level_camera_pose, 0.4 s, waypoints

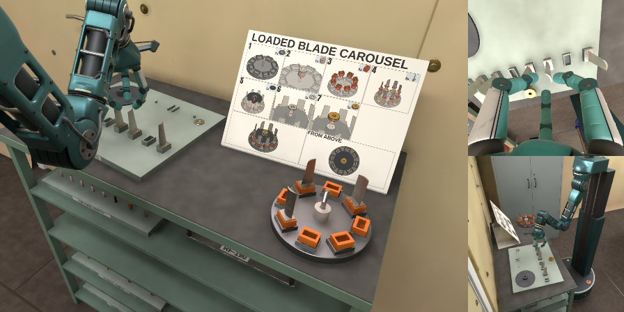R -248 404 759, 0 100 0, 20 0 -98, 30, tips 0 -24 153, 20 12 152, -20 11 153. Base. Camera 523, 2 59 80, 100 -4 0
R438601440500600500520500402030t500500500i500500500m500500500 B500500500

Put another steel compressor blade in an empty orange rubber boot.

R438607440500600500519500402030
